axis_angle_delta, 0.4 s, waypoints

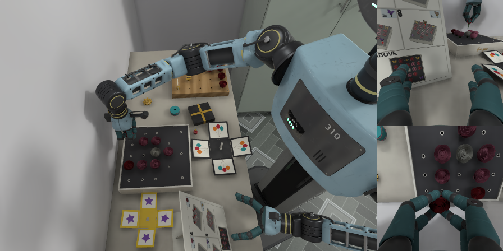R 524 -344 895, -2 1 -100, 34 94 0, 2, tips 19 -7 128, 19 11 130, -19 6 128, -19 -12 130. L 276 64 815, 80 -54 -26, -56 -83 0, 112, tips 19 66 131, 19 -66 131, -19 -66 131, -19 66 131. Base. Camera 483 142 1642, -20 -49 -85, -92 39 -1

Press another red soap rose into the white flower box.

right position: 0.8 0.3 -2.4; rotation: -0.39 -0.86 0.34 1.0; gripper: 0.0; thumb: 0.0 0.1 0.0; index: 0.0 -0.9 -0.4; middle: 0.0 -0.3 -0.1; ring: 0.0 1.1 -0.4
left position: 0.0 0.0 0.0; rotation: -0.69 -0.51 -0.52 0.1; thumb: 0.0 0.0 0.0; index: 0.0 0.0 0.0; middle: 0.0 0.0 0.0
base: 0.0 0.0 0.0
